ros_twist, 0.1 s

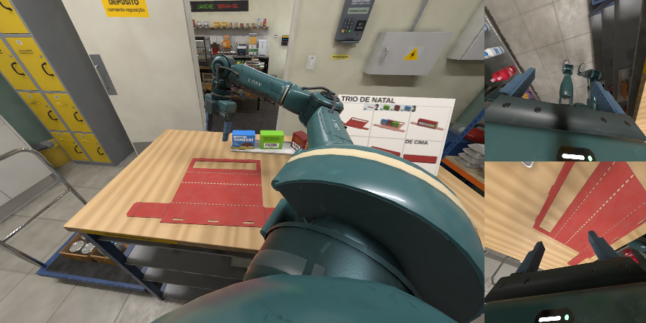R 463 -448 176, 11 18 -98, -98 16 -8, 85. L 355 218 191, 0 0 -100, 0 -100 0, 110. Base. Head -54 38. Camera 80 -70 452, 46 -64 -61, -81 -58 0

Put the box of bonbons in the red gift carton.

right_twist: {linear: {x: 0.006, y: -0.144, z: -0.022}, angular: {x: 0.10, y: 0.01, z: -0.60}}
right_gripper: {position: 0.085}
left_twist: {linear: {x: 0.000, y: 0.000, z: 0.000}, angular: {x: 0.00, y: 0.00, z: 0.00}}
left_gripper: {position: 0.110}
cmd_vel: {linear: {x: 0.000, y: 0.000}, angular: {z: 0.00}}
head: {pan: 0.00, tilt: 0.00}
